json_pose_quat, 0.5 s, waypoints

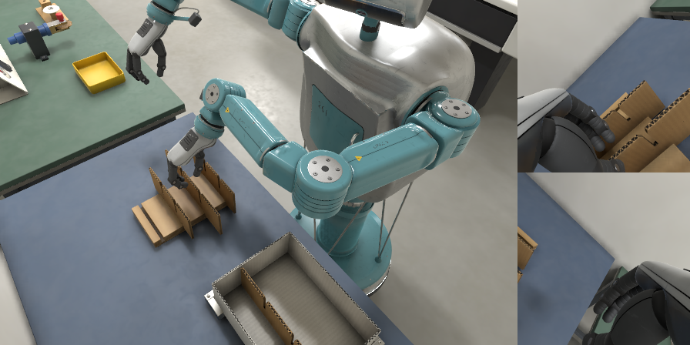R 499 -313 214, 0 0 -100, 100 9 0, 25, tips 15 27 124, 21 67 125, 4 67 125. L 534 -56 102, 0 0 -100, -100 -8 0, 22, tips 15 -28 124, 22 -65 125, 4 -66 125. Base. Camera 701 521 811, -34 -54 -77, -85 53 0
{"right": {"position": [0.499, -0.313, 0.214], "rotation": [0.002, -0.675, -0.738, -0.001], "gripper": 0.025, "thumb": [0.015, 0.027, 0.124], "index": [0.021, 0.067, 0.125], "middle": [0.004, 0.067, 0.125]}, "left": {"position": [0.534, -0.056, 0.102], "rotation": [0.001, 0.736, -0.677, -0.001], "gripper": 0.022, "thumb": [0.015, -0.028, 0.124], "index": [0.022, -0.065, 0.125], "middle": [0.004, -0.066, 0.125]}, "base": [0.000, 0.000, 0.000]}

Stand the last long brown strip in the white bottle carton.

{"right": {"index": [0.021, 0.068, 0.125]}, "left": {"position": [0.532, -0.059, 0.071], "gripper": 0.019, "thumb": [0.015, -0.030, 0.124], "index": [0.021, -0.063, 0.125], "middle": [0.004, -0.064, 0.125]}}
